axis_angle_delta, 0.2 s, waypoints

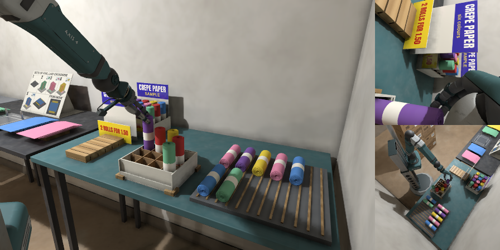R 423 -458 169, -10 -64 -76, 99 -16 1, 33, tips 16 22 124, 21 70 125, 4 71 125. Base. Camera -407 -233 432, 85 -41 -32, -43 -90 0

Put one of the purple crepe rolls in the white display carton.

position: 0.0 0.0 -0.6; rotation: 0.79 -0.03 -0.62 0.7; gripper: 1.8; thumb: 0.1 1.7 -0.4; index: 0.0 -1.0 -0.2; middle: 0.1 -0.7 -0.2
base: 0.0 0.0 0.0
